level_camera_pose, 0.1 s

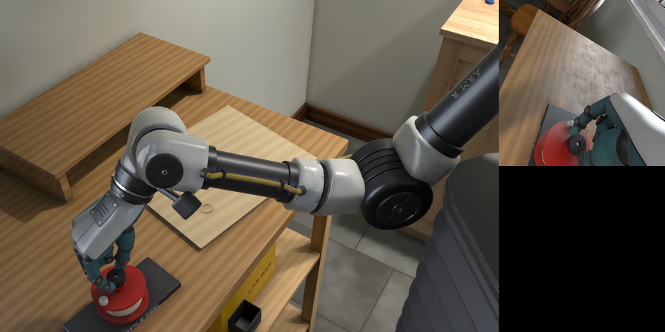R -191 642 459, 0 100 0, -81 0 -58, 3, tips 1 34 125, 26 60 126, 7 45 69, -9 41 62, -21 39 57. Camera 1548, 0 68 73, 100 -1 0
R452660365500600500419500442003t500500500i500500500m500500500r500500500l500500500

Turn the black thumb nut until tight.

R452660365500600500419500442000t512505498i493494497m500500499
